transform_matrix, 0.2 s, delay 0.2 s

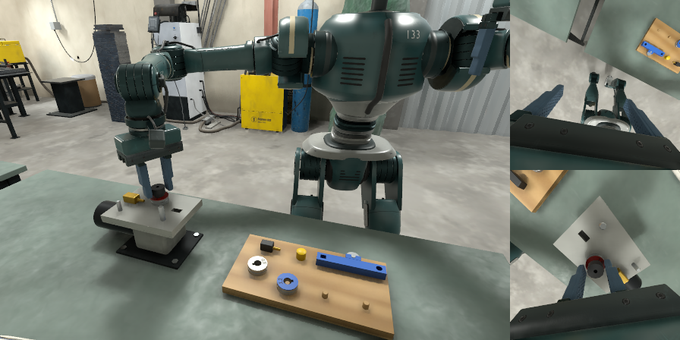R 393 -478 133, 0 0 -100, 75 -66 0, 34. L 310 168 361, 0 0 -100, 0 -100 0, 110. Base. Camera 869 -229 420, -89 -9 -44, -10 100 0
right matrix: 0.660 0.751 -0.003 0.393 0.751 -0.660 0.000 -0.478 -0.002 -0.002 -1.000 0.133; gripper: 0.034
left matrix: 1.000 0.002 0.001 0.310 0.002 -1.000 0.001 0.168 0.001 -0.001 -1.000 0.361; gripper: 0.110
base: 0.000 0.000 0.000

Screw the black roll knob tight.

right matrix: 0.481 0.877 -0.002 0.393 0.877 -0.481 -0.002 -0.478 -0.002 -0.001 -1.000 0.133
